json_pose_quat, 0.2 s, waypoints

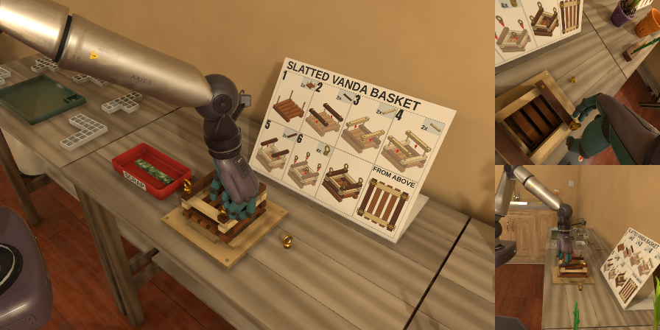R 493 -107 119, -27 37 -89, 42 -78 -46, 36, tips 15 21 124, 24 73 125, 6 73 126, -10 40 66, -22 39 59. Base. Camera 189 -617 672, 46 65 -61, 81 -58 -1
{"arm": {"position": [0.493, -0.107, 0.119], "rotation": [0.221, -0.940, -0.245, 0.087], "gripper": 0.036, "thumb": [0.015, 0.021, 0.124], "index": [0.024, 0.073, 0.125], "middle": [0.006, 0.073, 0.126], "ring": [-0.010, 0.040, 0.066], "little": [-0.022, 0.039, 0.059]}, "base": [0.000, 0.000, 0.000]}

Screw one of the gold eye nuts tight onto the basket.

{"arm": {"position": [0.493, -0.105, 0.120], "rotation": [0.179, -0.816, -0.529, 0.150], "index": [0.023, 0.073, 0.125], "middle": [0.006, 0.072, 0.126], "little": [-0.021, 0.039, 0.059]}}
